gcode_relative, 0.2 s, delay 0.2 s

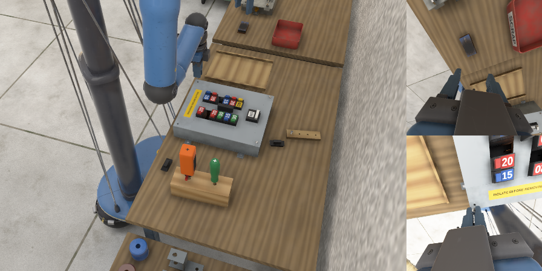R 234 -43 108, 1 -1 -100, -64 -77 0, 8. L 554 217 166, 0 0 -100, 29 -96 0, 60. Base. Camera -172 -1092 1102, 24 58 -78, 93 -38 0

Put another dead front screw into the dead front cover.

T1 G91 G1 X0.0 Y0.0 Z-3.3 A0.0 B0.0 C0.0 S0.0
